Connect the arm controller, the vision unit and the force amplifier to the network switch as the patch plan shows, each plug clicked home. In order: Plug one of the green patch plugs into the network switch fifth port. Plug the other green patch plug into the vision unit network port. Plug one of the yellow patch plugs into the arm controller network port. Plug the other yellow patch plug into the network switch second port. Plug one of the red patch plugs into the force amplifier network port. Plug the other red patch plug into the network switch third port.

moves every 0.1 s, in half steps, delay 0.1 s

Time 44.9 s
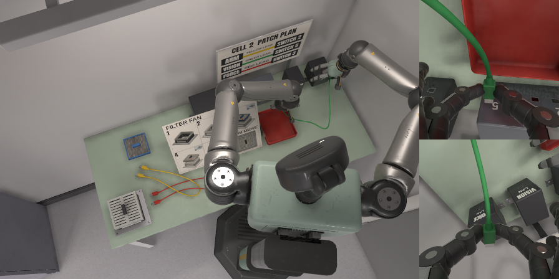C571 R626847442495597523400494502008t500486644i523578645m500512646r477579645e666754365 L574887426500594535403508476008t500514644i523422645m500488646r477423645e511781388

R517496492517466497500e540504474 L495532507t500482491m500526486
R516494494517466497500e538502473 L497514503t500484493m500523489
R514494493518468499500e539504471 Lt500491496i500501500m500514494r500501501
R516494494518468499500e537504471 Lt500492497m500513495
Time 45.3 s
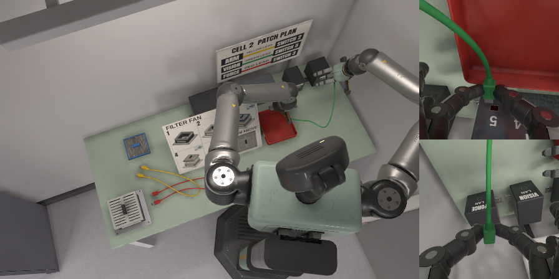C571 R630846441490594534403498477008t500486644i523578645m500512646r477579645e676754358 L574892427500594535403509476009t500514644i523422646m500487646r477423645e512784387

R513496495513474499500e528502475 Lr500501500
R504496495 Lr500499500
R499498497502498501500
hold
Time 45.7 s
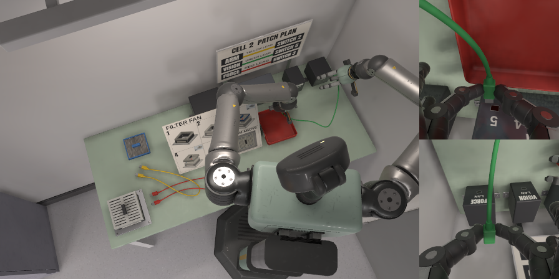C571 R632846441486591538406500465008t500486644i523578645m500512646r477579645e680754354 L574892427500594535403509477009t500514645i523423646m500487646r477422646e511784387

hold
hold
R497496497 Lt500491496r500499499
R495496496
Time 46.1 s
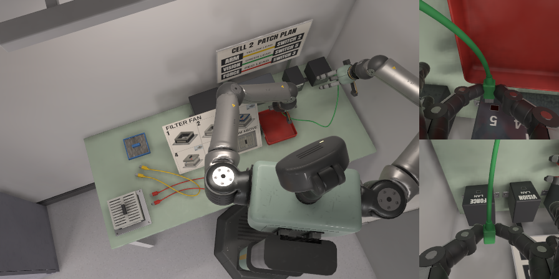C571 R632846441486591538406500466008t500486644i523578645m500512646r477579645e680754354 L574892427500594535403509477009t500514645i523423646m500487646r477422646e511784387

hold
Lr500501500
R496498498
hold
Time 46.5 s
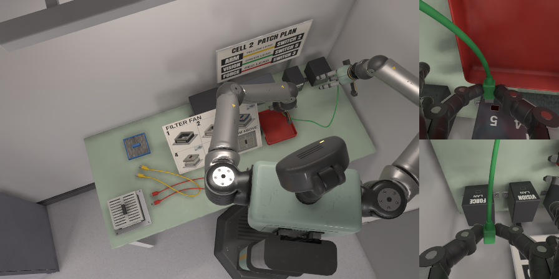C571 R632846441486591538406500466008t500486644i523578645m500512646r477579645e680754354 L574892427500594535403509477009t500514644i523423646m500487646r477423645e511784387

hold
hold
hold
hold
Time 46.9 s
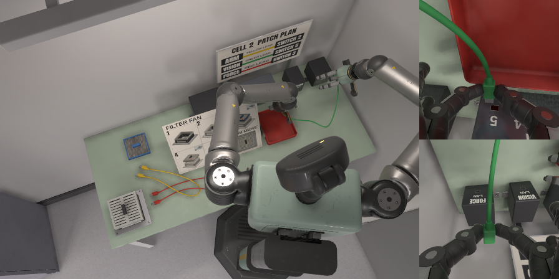C571 R632846441486591538406500466008t500486644i523578645m500512646r477579645e680754354 L574892427500594535403509477009t500514644i523423646m500487646r477423645e511784387

hold
hold
hold
hold
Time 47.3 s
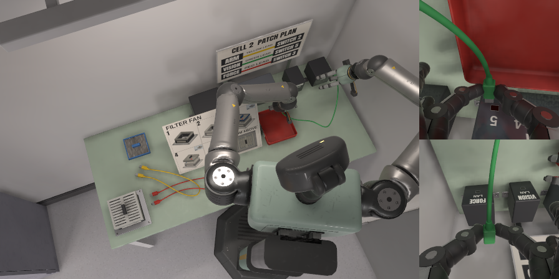C571 R632846441486591538406500466008t500486644i523578645m500512646r477579645e680754354 L574892427500594535403509477009t500514644i523423646m500487646r477423645e511784387

hold
hold
hold
hold
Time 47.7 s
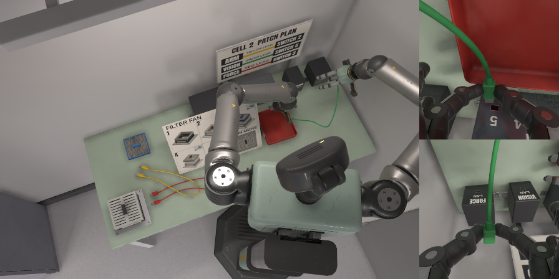C571 R632846441486591538406500466008t500486644i523578645m500512646r477579645e680754354 L574892427500594535403509477009t500514644i523423646m500487646r477423645e511784387

hold
hold
hold
hold
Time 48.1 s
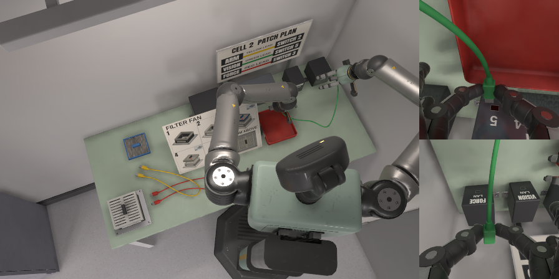C571 R632846441486591538406500466008t500486644i523578645m500512646r477579645e680754354 L574892427500594535403509477009t500514644i523423646m500487646r477423645e511784387

hold
hold
hold
hold
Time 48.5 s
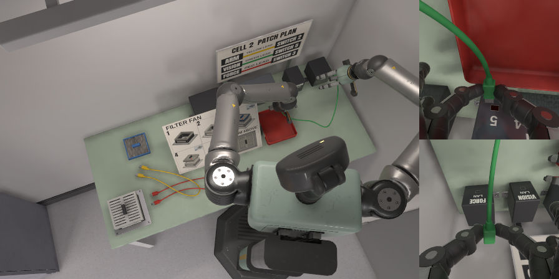C571 R632846441486591538406500466008t500486644i523578645m500512646r477579645e680754354 L574892427500594535403509477009t500514644i523423646m500487646r477423645e511784387

hold
hold
hold
hold
